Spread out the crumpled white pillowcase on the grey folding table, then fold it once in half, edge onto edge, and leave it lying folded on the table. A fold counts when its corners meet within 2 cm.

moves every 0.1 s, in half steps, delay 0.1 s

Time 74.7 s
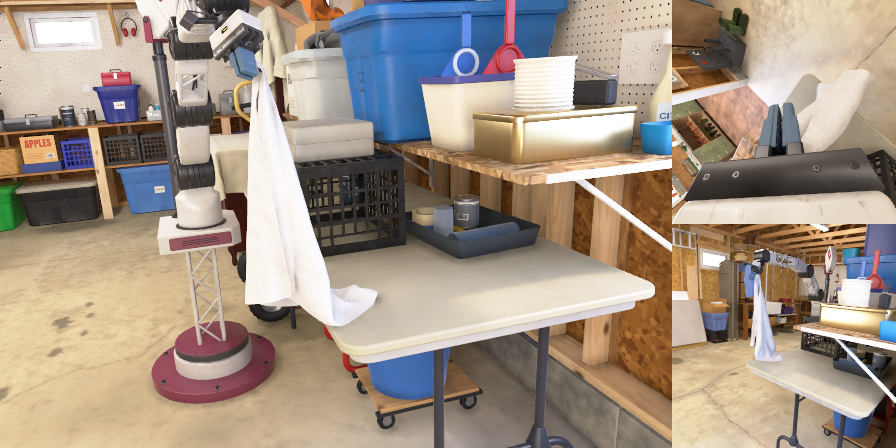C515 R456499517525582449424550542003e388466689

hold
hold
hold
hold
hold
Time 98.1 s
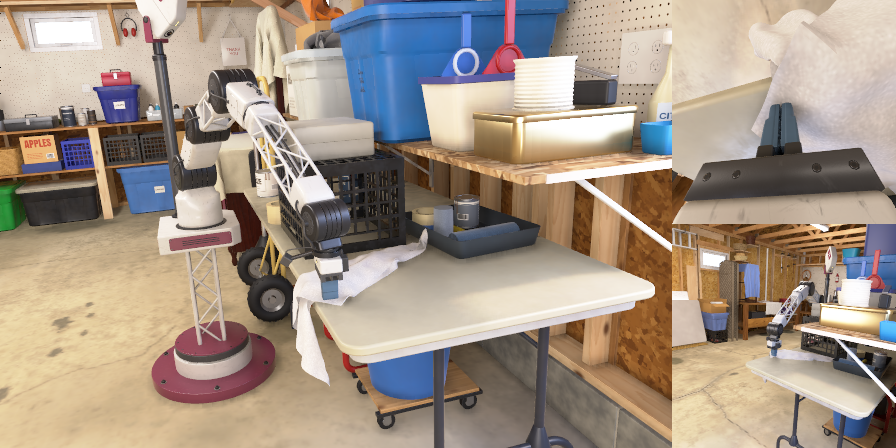C515 R488632552500600501481499598001e420508670

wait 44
R500496500502506499509
R505484494503512501530
R515482481502512499500
R524490469502508499540
R525504467502504499535
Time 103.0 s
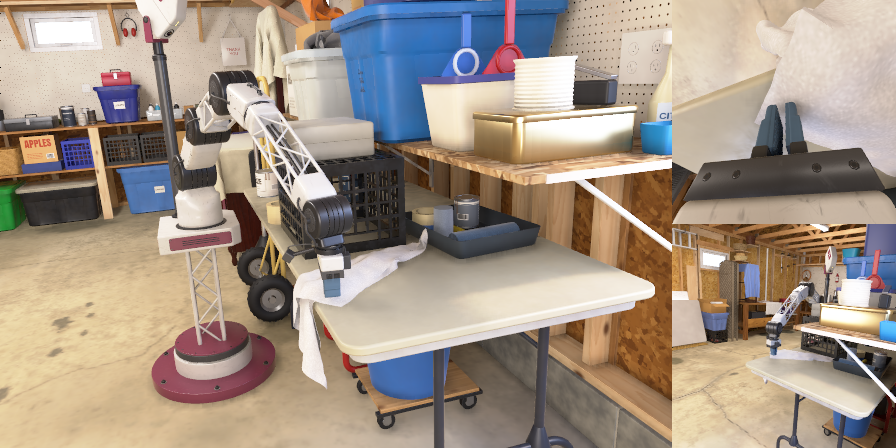C515 R491630548500600503489497599023e421511668

R523510472
R512520484
R505520494
R500514500
hold
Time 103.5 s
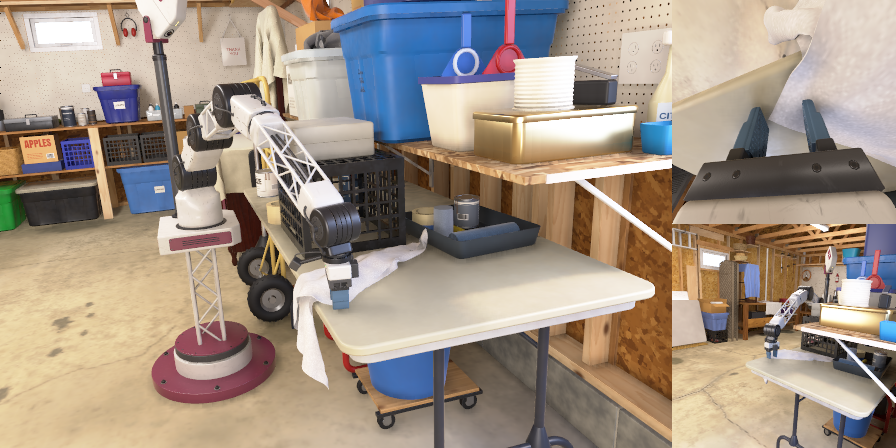C515 R494633544500600504489496599043e423518665

R500506500500500500489
hold
hold
hold
R500506500497500499490
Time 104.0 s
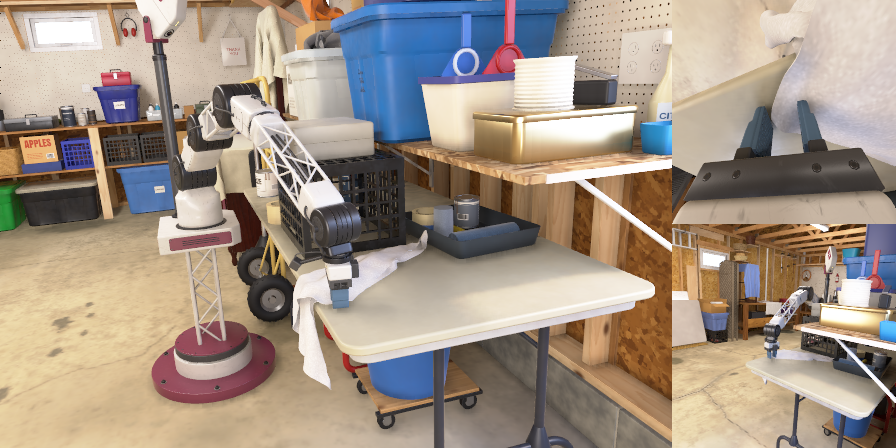C515 R494633544499600504489496599033e423519665

hold
R500506500500500500497
R500506500500500500500
hold
R500506500499500498490
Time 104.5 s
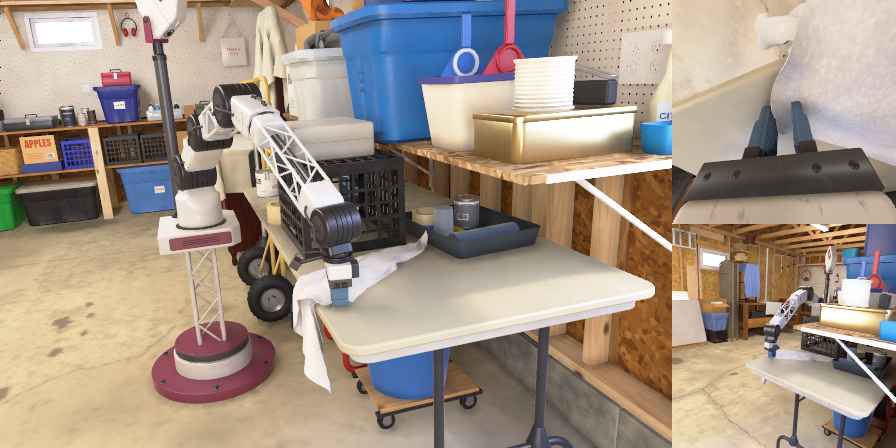C515 R494633544499600504490496599020e423519665

hold
hold
hold
R498506501498500501495
R498508501498500501495
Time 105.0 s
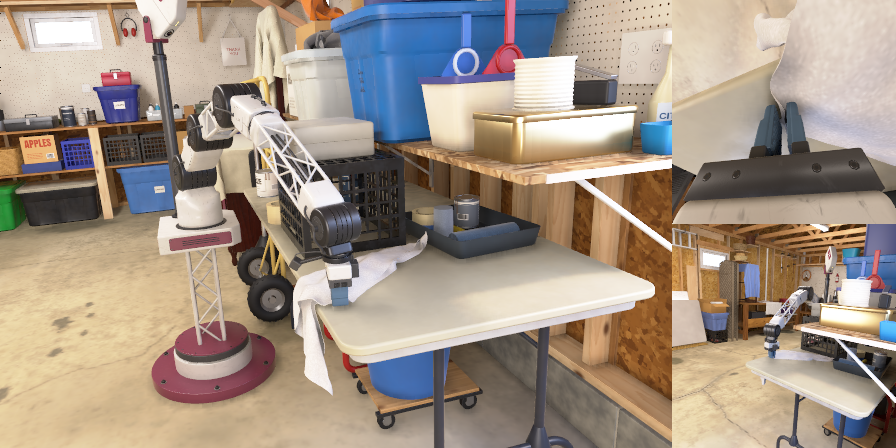C515 R494633544499600504490496599003e423518665

hold
hold
hold
hold
hold
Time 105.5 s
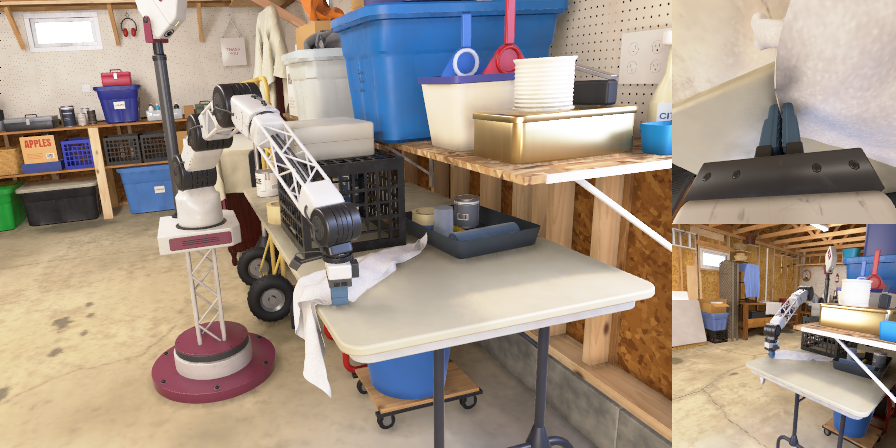C515 R494633544499600503490497599003e423518665

hold
hold
hold
hold
hold
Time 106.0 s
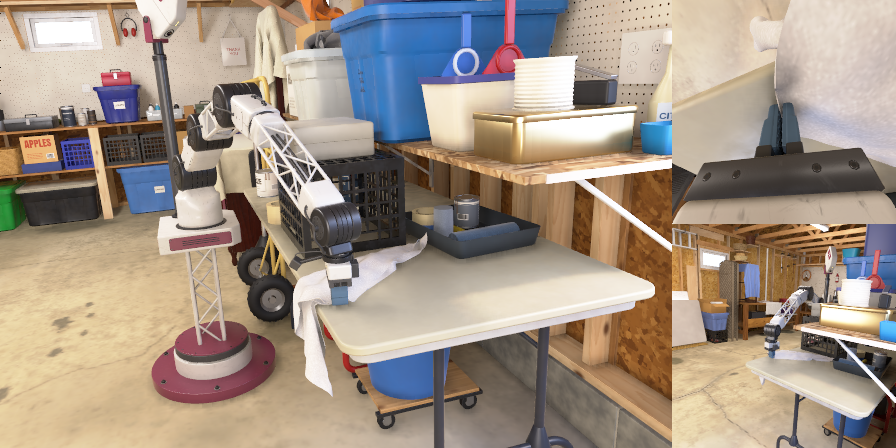C515 R494633544499600503490497599003e423518665

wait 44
R495492516497496497500
R491478530494492494500
R486464542493488492500
R481460552491486492500
R477468566491486492500
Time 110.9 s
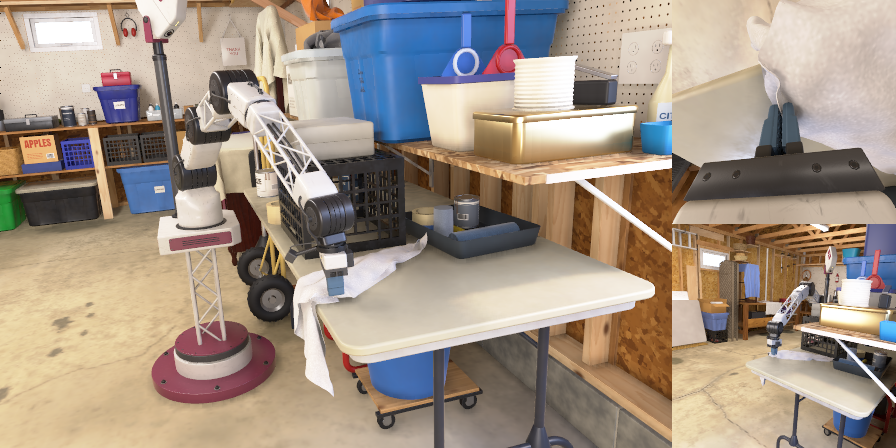C515 R491628551503600499483501599003e420508670

R472490578496488493500
R471504574496488495500
R474510563497490497500
R483520541499494498500
R495526516
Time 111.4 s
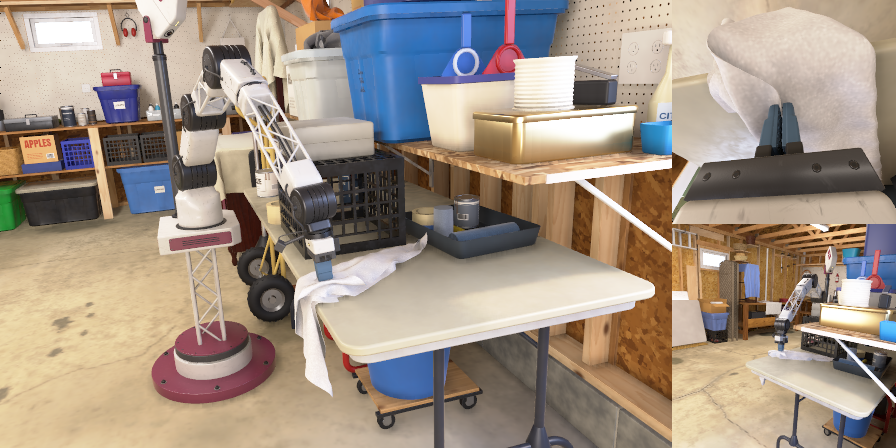C515 R484627569509599495473508596003e414489683

R504528499499498498500
R513522488499498496500
R530514474496496493500
R549506462495492491500
R557500455492492488500
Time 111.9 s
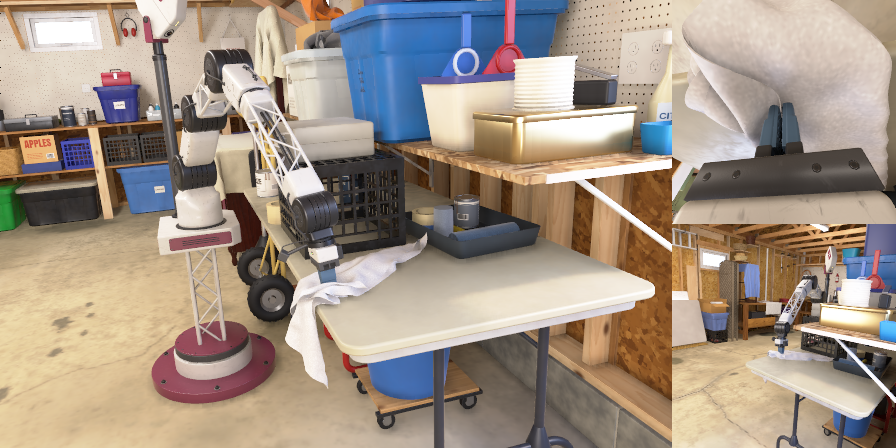C515 R491631565514599493470511595003e417495680

R559502454492492488500
R561500454491490486500
R562502458491490486500
R563502461491492486500
R566500463492492488500
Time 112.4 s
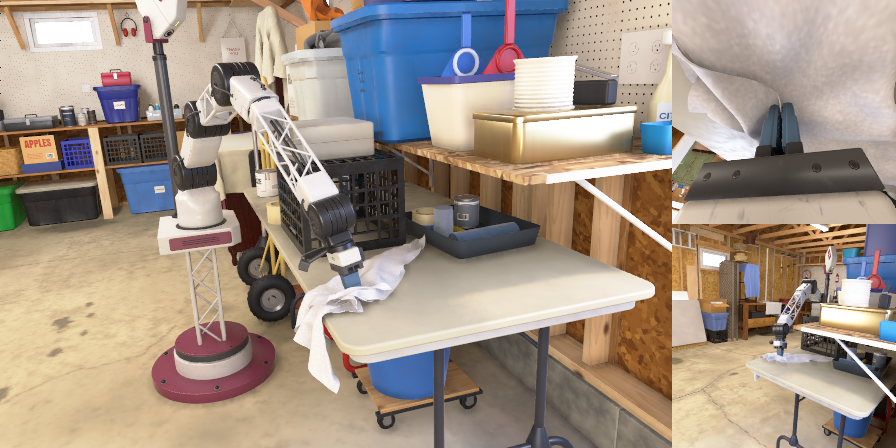C515 R506631553525596487464522591003e422505675

R566502465492492488500
R560494471492492488500
R532466488497494497500
R500430506503498510500
R481406514507500515500
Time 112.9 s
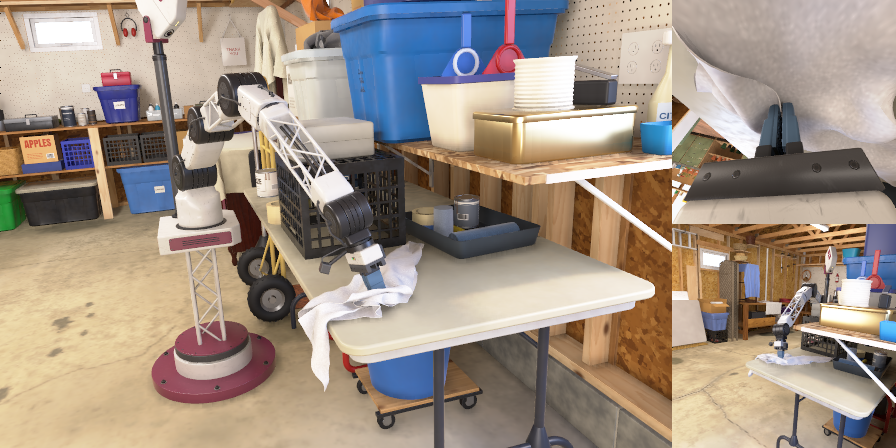C515 R517623549529595486460525588003e426508674

R473408521509500516500
R467412529507498517500
R463416537507494515500
R457424545506490513500
R451430551504488511500
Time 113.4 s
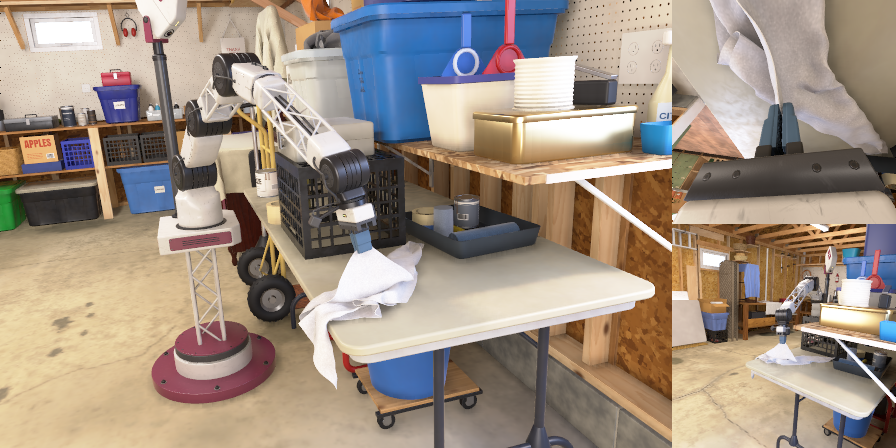C515 R508601557516598493453514587003e421492682

R450434555504488511500
R449436558504486511500
R449436558505486511500
R446434557505486511500
R445440559504488511500
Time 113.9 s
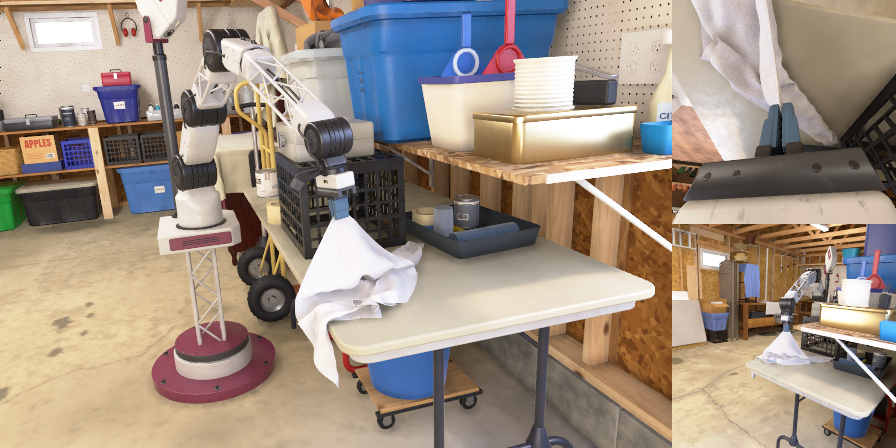C515 R494583573508600497442507581003e412473695

R444446562504488511500
R438458563503484510500
R432470565504484507500
R429486566504482505500
R429500566501480504500
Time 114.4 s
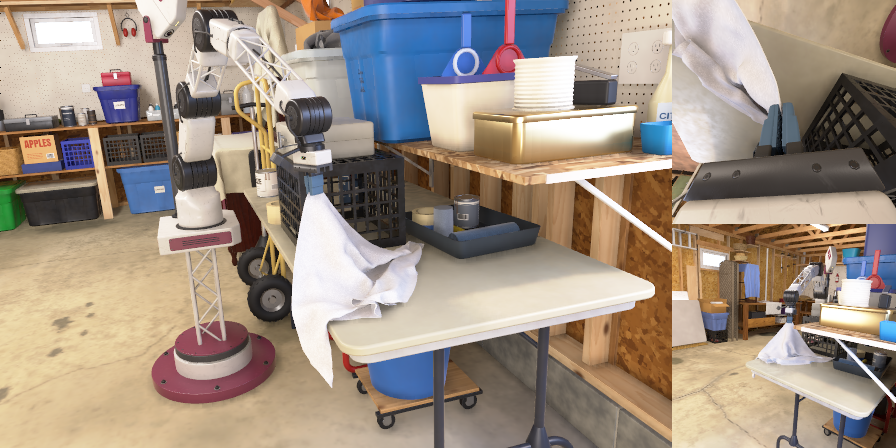C515 R478574590501600500431501572003e402458710

R429514566501482502500
R430522564500482500500
R431524559500482500500
R432524557501484502500
R446518548501488502500
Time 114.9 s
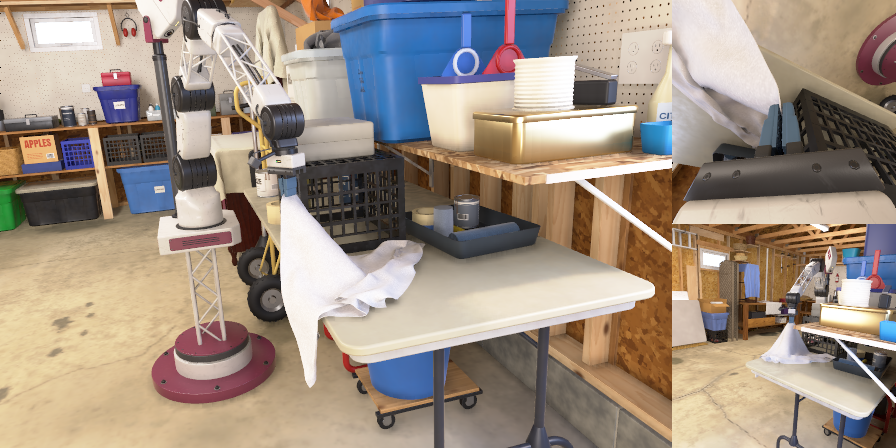C515 R459579607500600500420500560003e391448722

R463514535502490499500
R481508519
hold
R498500501501500502500
hold
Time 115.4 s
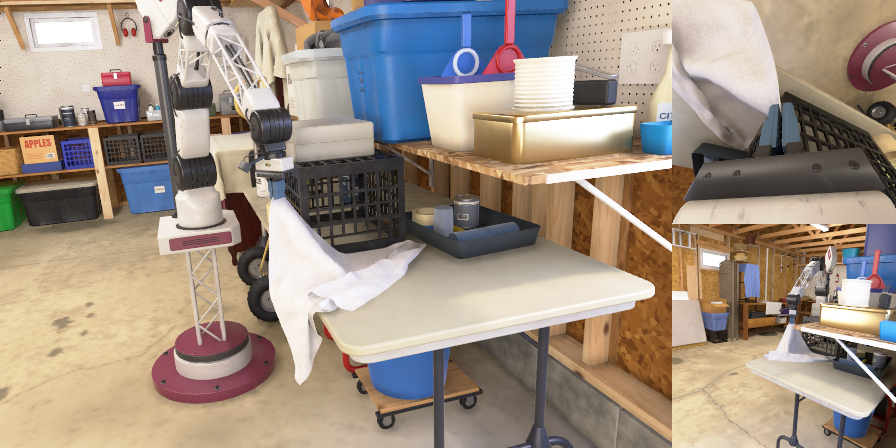C515 R454581611500600500417500556003e388446725

hold
hold
hold
hold
hold
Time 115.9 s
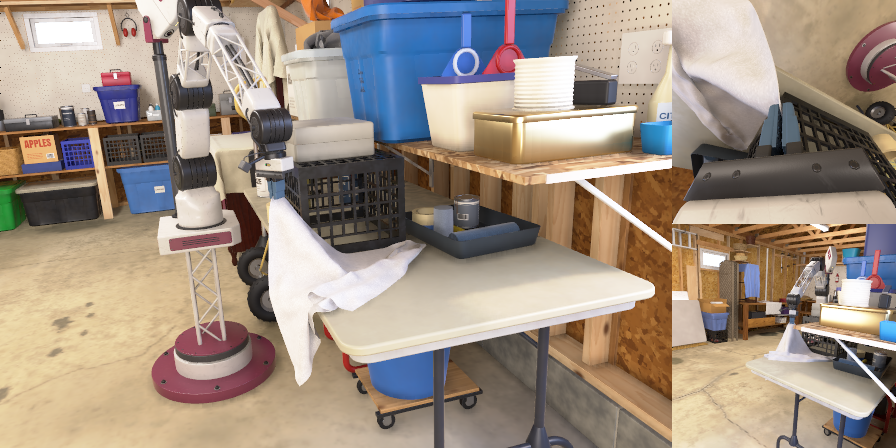C515 R454581611500600500417500556003e388446725

hold
hold
hold
hold
hold
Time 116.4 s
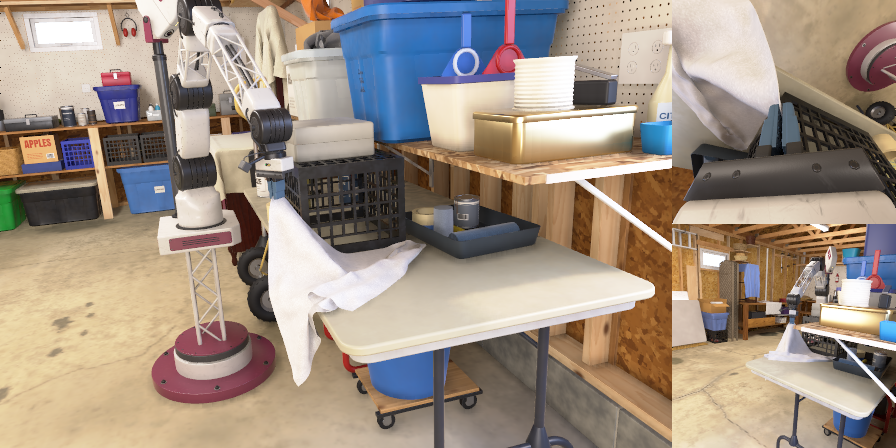C515 R454581611500600500417500556003e388446725

hold
hold
hold
hold
hold
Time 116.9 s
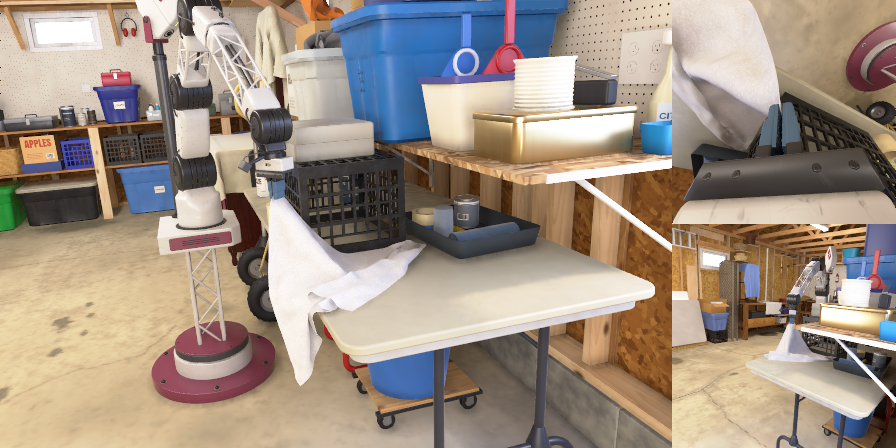C515 R454581611500600500417500556003e388446725

hold
hold
R492518502
R481540506500498500500e500500487
R469560508
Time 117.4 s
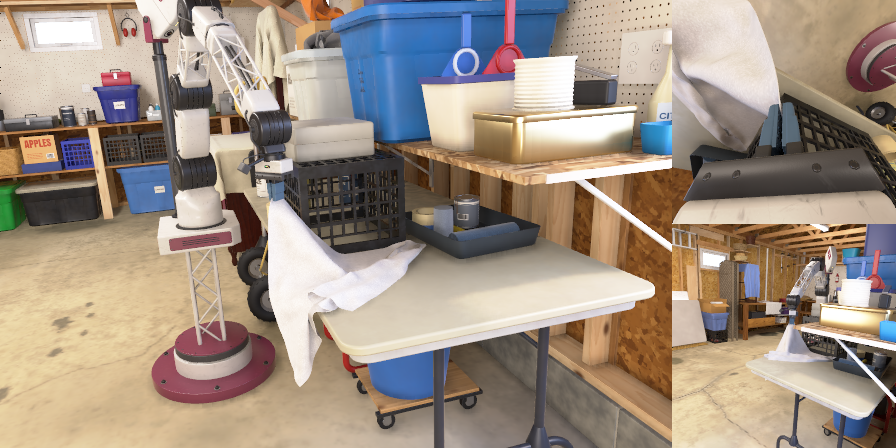C515 R452585612500600501417500555003e388446724

R463572508500496500500
R459582509
R457584511500498500500
R461580508
R462580506
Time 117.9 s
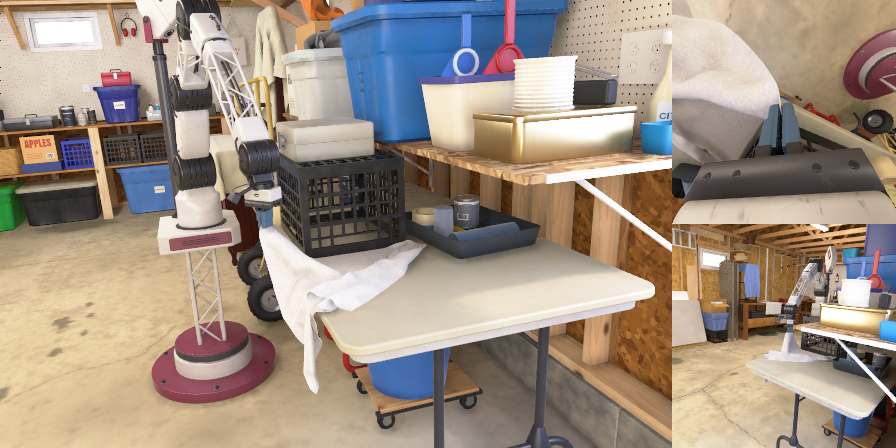C515 R441606614500600501416500554003e388451717

R465580501
R468578498
R468578498500502500500
R470574497498504501500
R475560495
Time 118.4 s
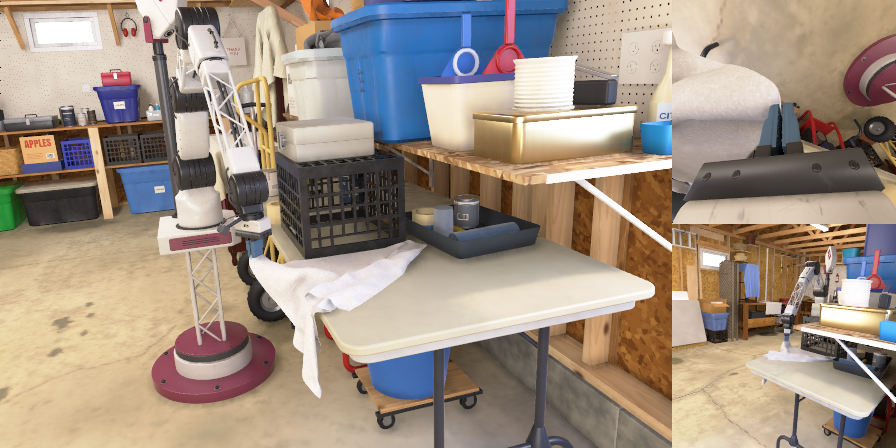C515 R432627614500600500416500555003e389459707

R482546497500502500500
R491524499
hold
hold
hold
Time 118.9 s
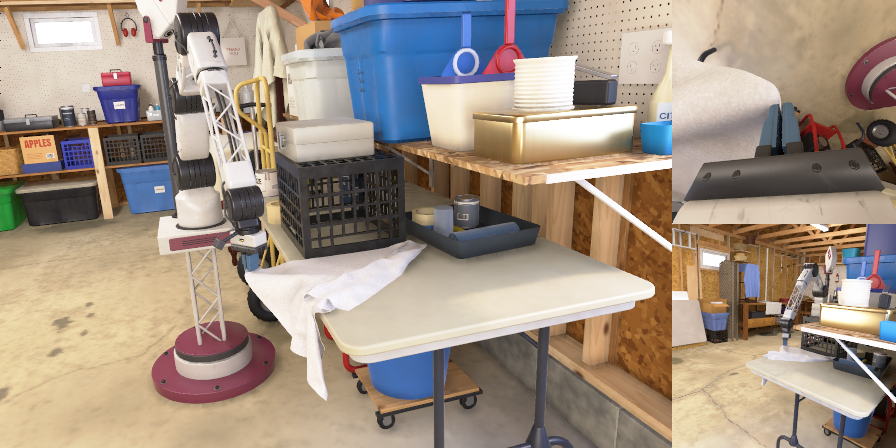C515 R430634614500600500417500556003e389462703

hold
hold
hold
hold
R500500500500500500530
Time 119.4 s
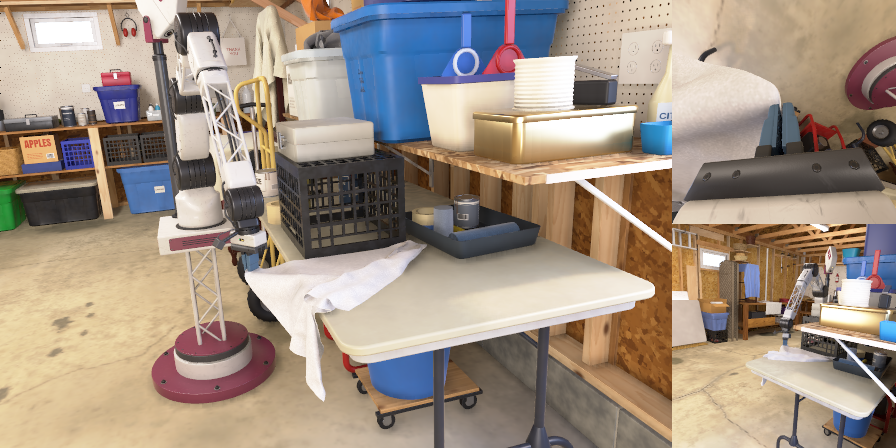C515 R430634614500600500417500556003e389462703

hold
hold
hold
hold
hold
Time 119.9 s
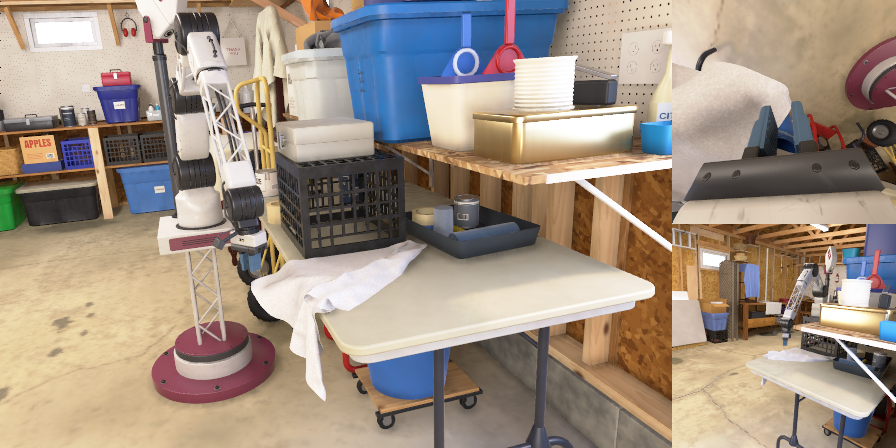C515 R430634614500600500417500556033e389462703

hold
hold
R500498500
hold
hold
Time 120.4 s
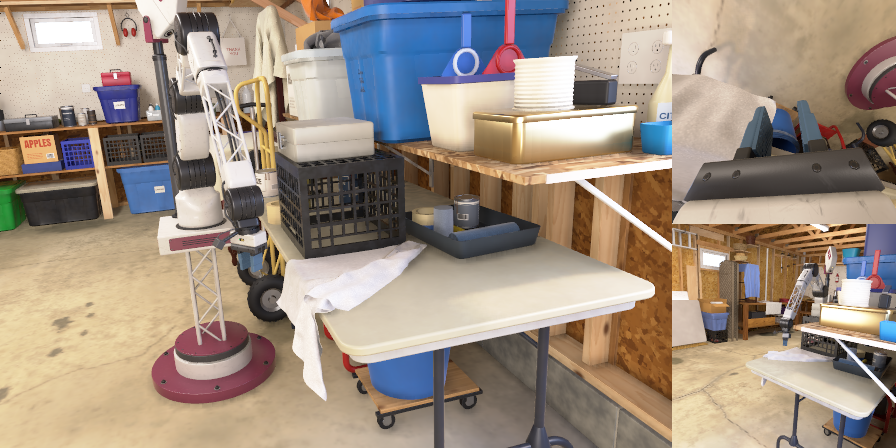C515 R430633614500600500417500556033e389462703

R500486500
R500466500
R502444493
R508428487500502500503
R524432469500510500500
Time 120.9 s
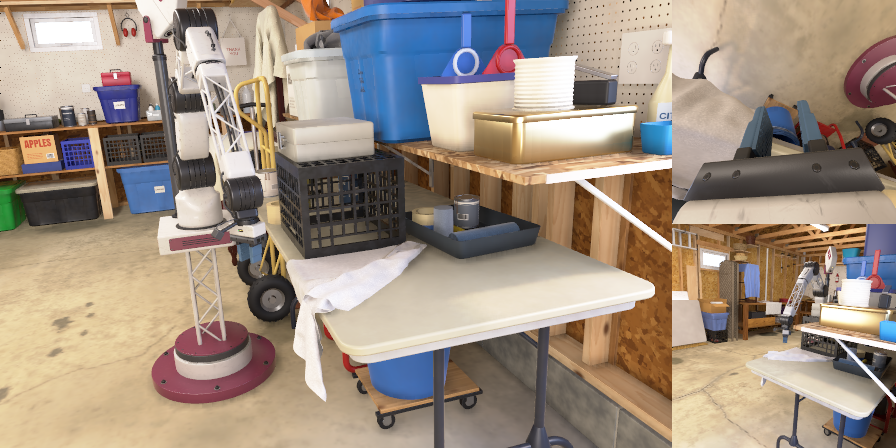C515 R431622612500600500417500556033e387457708

R540448448500518500506
R551464434500522500500
R554468426500524500500
R554474426500524500500
R556476426500522500505
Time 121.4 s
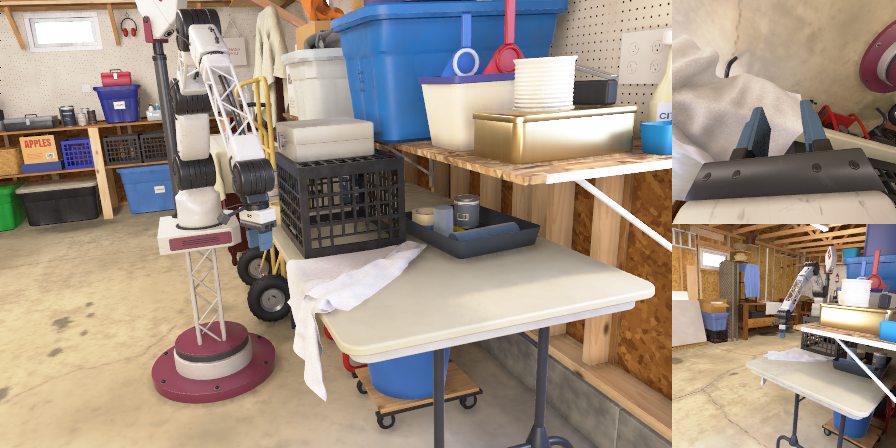C515 R443611595500600500430500572039e392461703

R556482426500522500500
R556486426500522500500
R558490425500520500500
R561498426499518498500
R561504426499518498500
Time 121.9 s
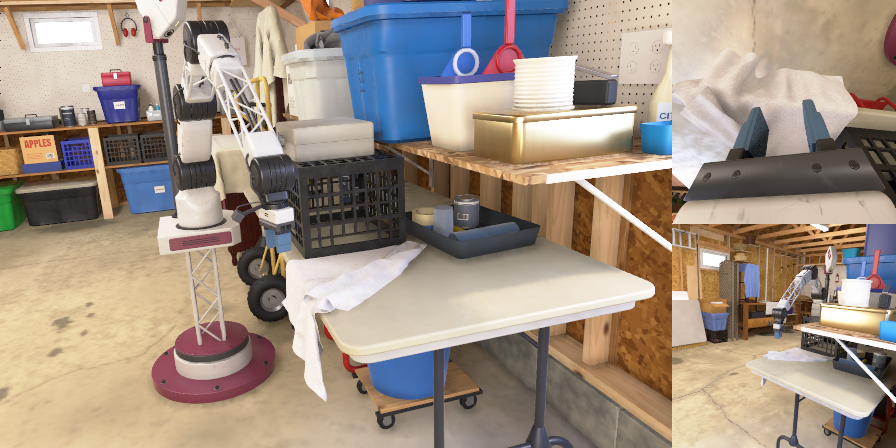C515 R459608575500600501445499584044e400472691

R561508426498516501500
R561510428498516501500
R563510428499516498503
R561514426499516498500
R561516428500516500500
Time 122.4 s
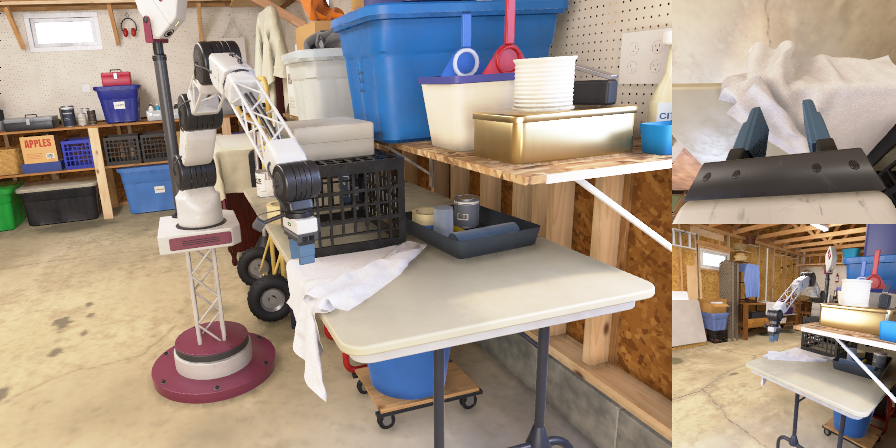C515 R476611555500600501459500591044e410490678

R561512428500516500500
R560514429498516501500
R550510440497514499500
R541510456499510498500
R525504471500506500500
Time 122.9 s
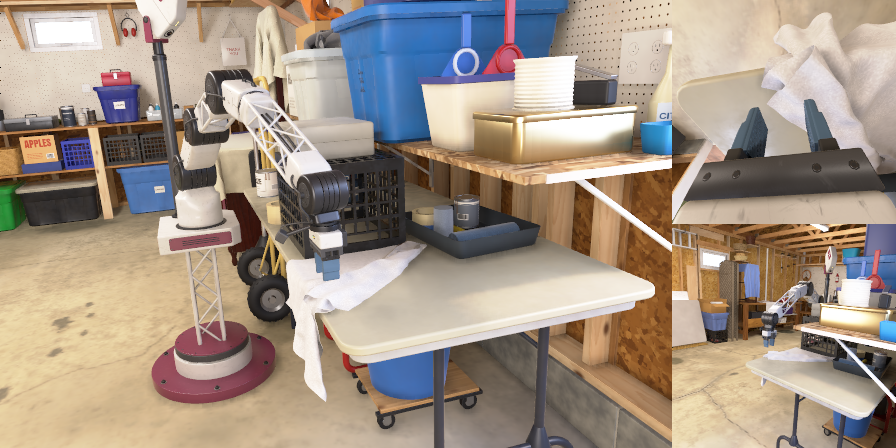C515 R490613538500600501471500596047e419511667

hold
R501498497
hold
hold
R506512500500504500500
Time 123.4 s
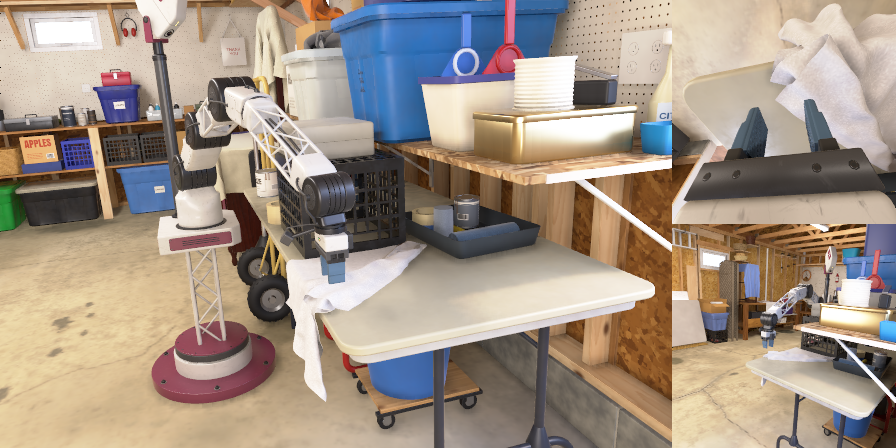C515 R491614536500600501472499596047e419514666

R517530501502510499496
R525550500504514501500
R530562501504516501500
R526564502503512501500
R517554501
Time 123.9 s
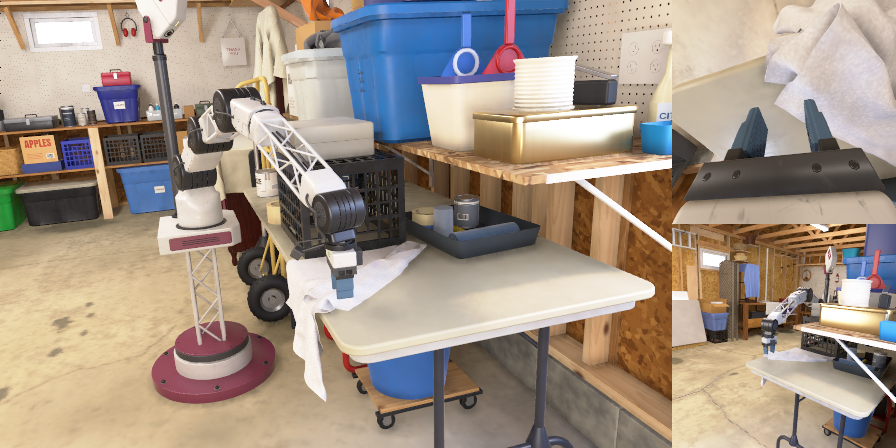C515 R497627537499600503483496599043e424524663

R508540500500502500500
R502532499
R500518500
hold
hold
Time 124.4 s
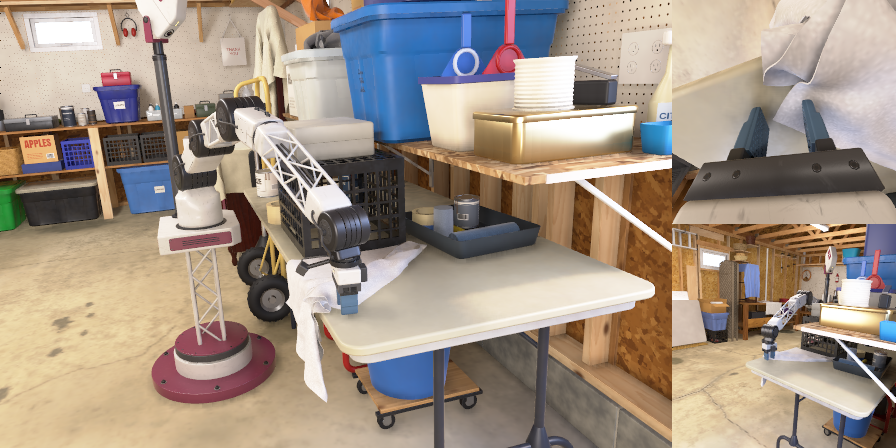C515 R498633537499600503484496599043e425528662

R500504500500500500490
hold
hold
hold
hold
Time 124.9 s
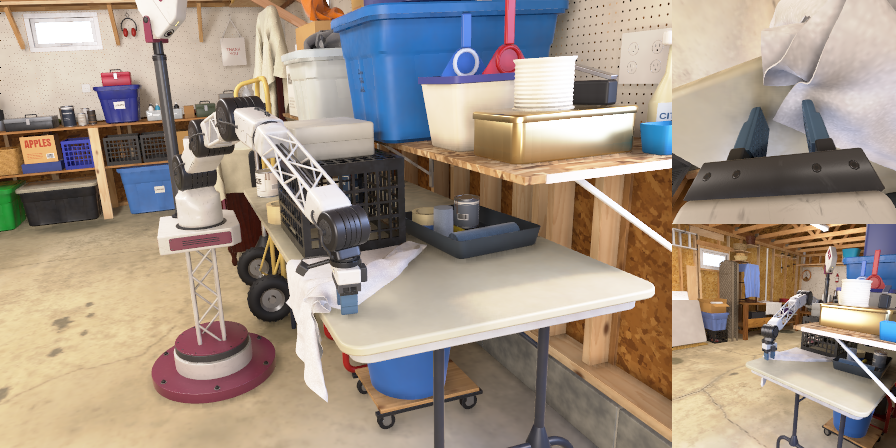C515 R498633537499600504484496599033e425529662

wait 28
R500504500500500500497
R500504500500500500490
R500504500500500500490
R500504500500500500490
R500504500500500500505
R500504500500500500509
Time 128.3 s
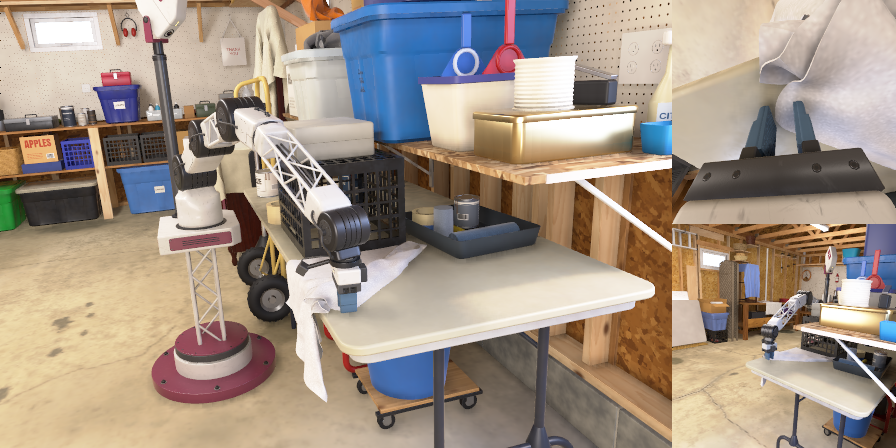C515 R498633537499600504484496599023e425529662

hold
hold
hold
R500504500500500500486
hold
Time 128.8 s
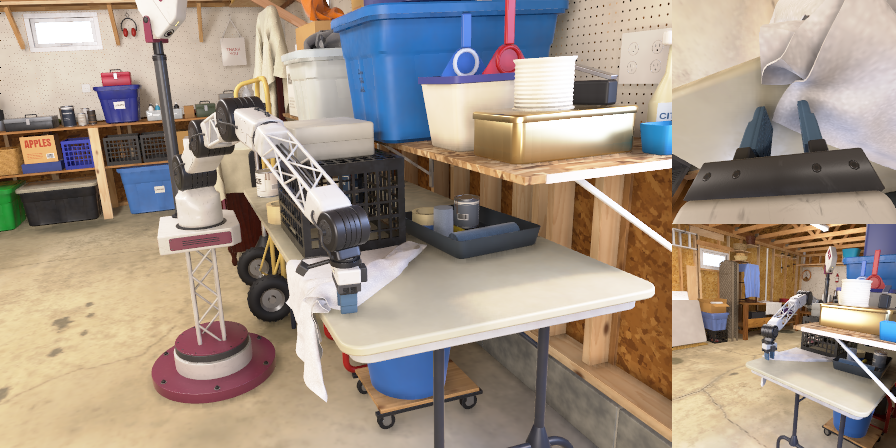C515 R498633537499600504484496599032e425529662

hold
R500504500498500501497
R500504500498500501490
hold
R500506500500500500497
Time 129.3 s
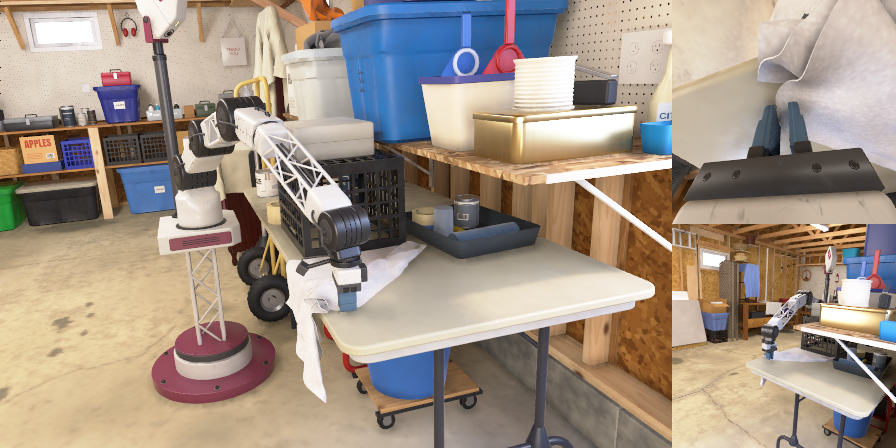C515 R498633537499600504485496599013e425529662

hold
hold
R500506500500500500495
R500506500500500500495
hold
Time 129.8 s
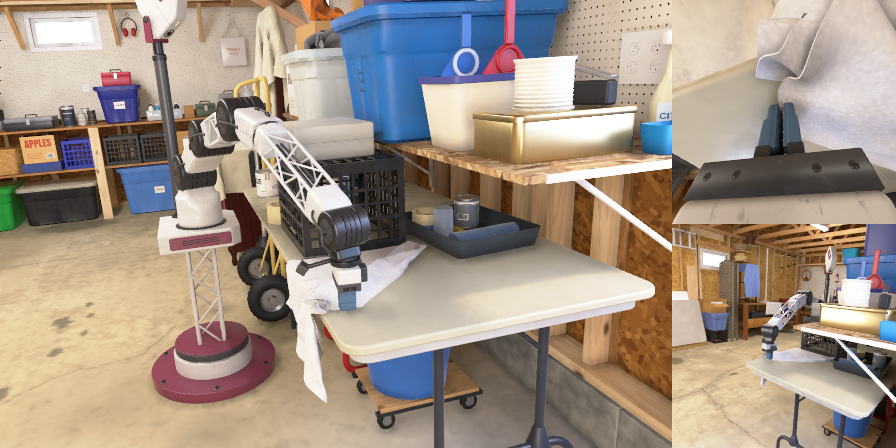C515 R498633537499600504485496599003e425529662

hold
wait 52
R506488498494496495500
R513468494489492491500
R520446490486490488500
R521438487483490486500
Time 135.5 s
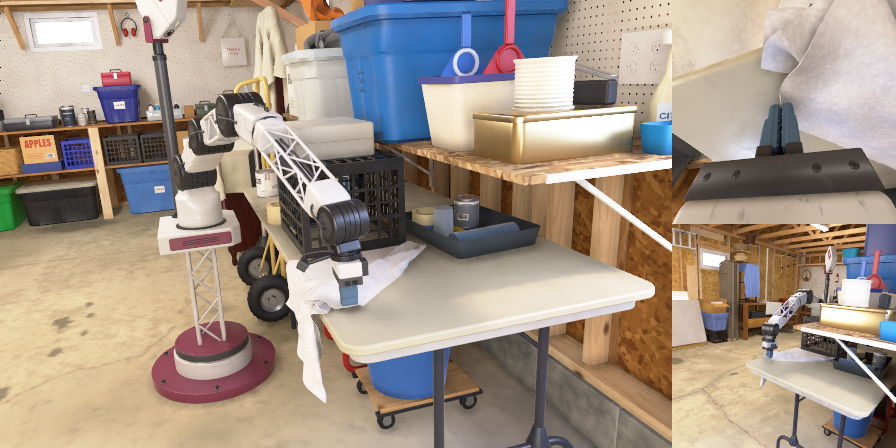C515 R501627535505600497480504598002e424523664

R526434488483488484500
R529434487483488484500
R532442488479488488500
R534444487477486488500
R536448487477484486500
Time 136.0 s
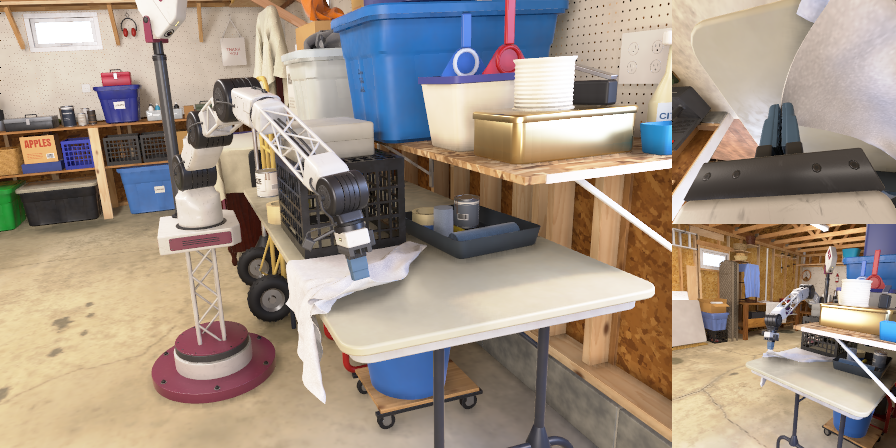C515 R509610532518596480470524592002e423513669

R538448486475484487500
R542450487475486487500
R542448487475486487500
R543452489475484487500
R546458492475484487500
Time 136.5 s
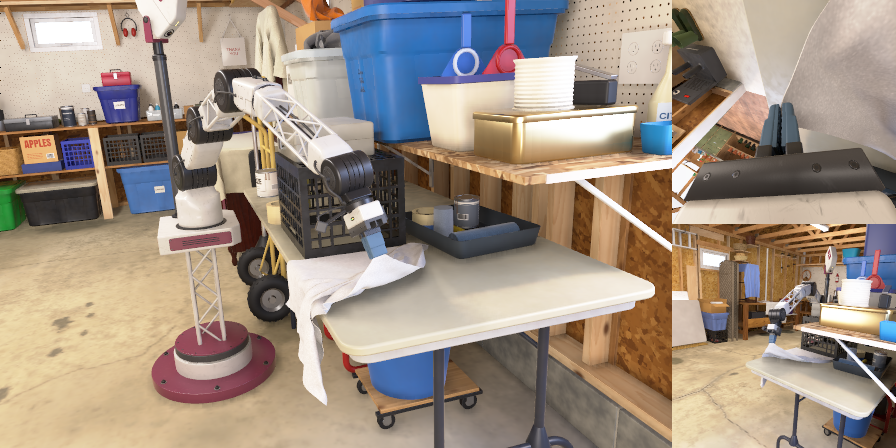C515 R520597528533587463462548579002e424507673

R548460493475484487500
R551464497475484487500
R556468499474484489500
R561472502474486491500e520496510
R569478506473486494500
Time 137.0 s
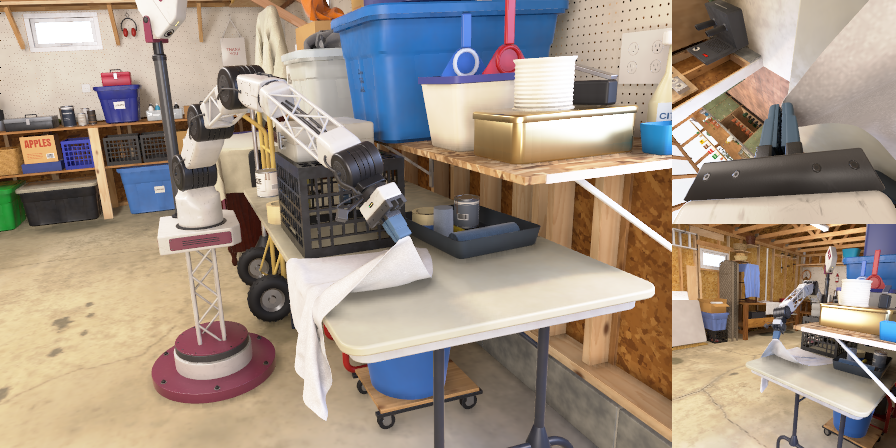C515 R535587527548572450458569559002e427505677

R574486510473484494500
R580490515471484494500
R581494517471486494500
R582498520473486494500
R577502518475486495500
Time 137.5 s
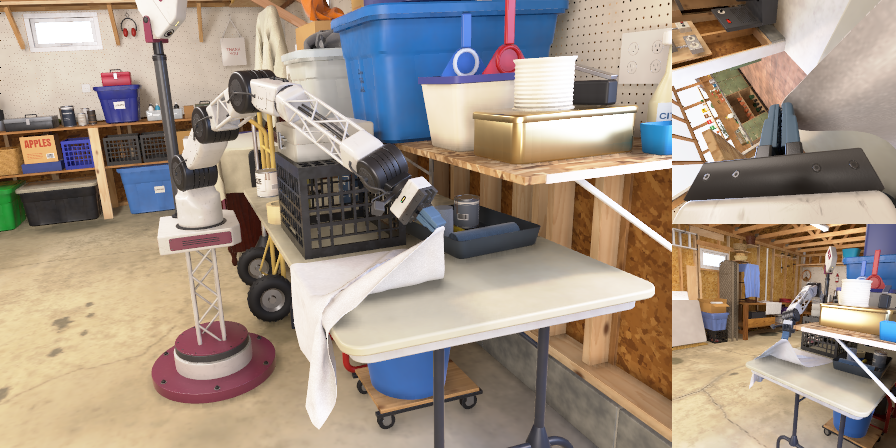C515 R556585531559556441454583533002e436511680

R563500514478488496500
R545500511484492497500
R523498505491496497500
hold
hold
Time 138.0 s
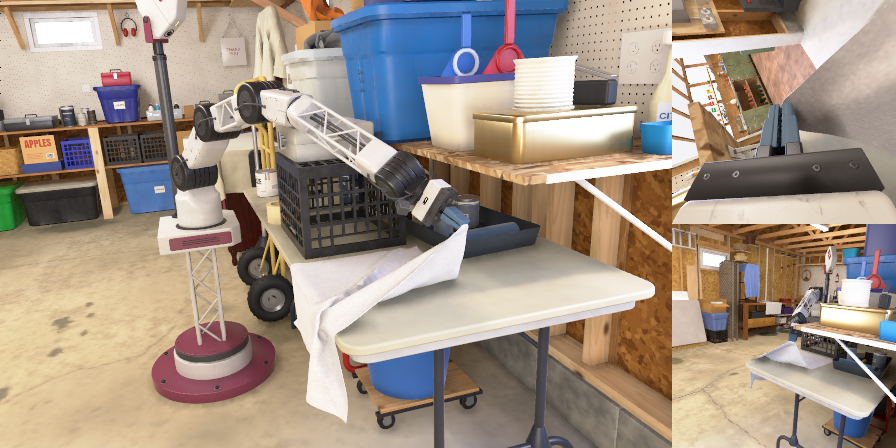C515 R566585533564547439455587519002e440518681

hold
R500502500
hold
hold
hold
